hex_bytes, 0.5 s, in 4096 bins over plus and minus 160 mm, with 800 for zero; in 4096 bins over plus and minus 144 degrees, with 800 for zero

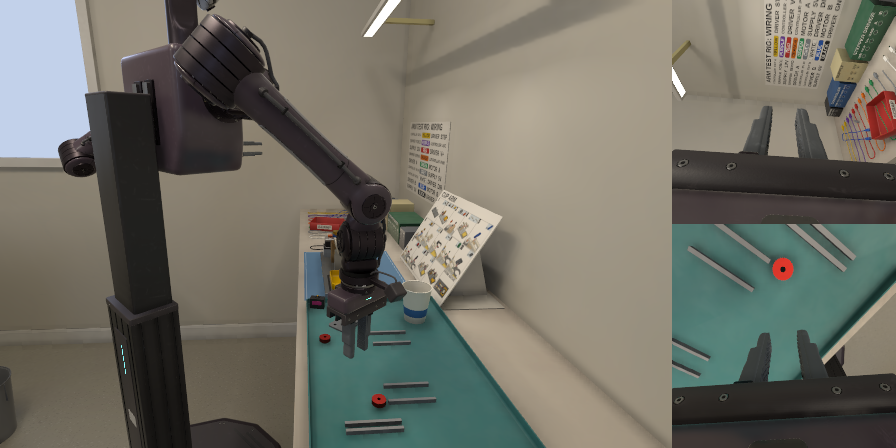R 44 397 607, -1 100 0, -71 0 -70, 27. L -292 91 1430, 89 -1 46, 0 100 0, 24. Base. Camera 1349, 0 26 97, 100 -2 0

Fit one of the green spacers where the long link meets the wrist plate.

C27B8F94C7FD80795AC1D8047FE7FC800800800C89800800800
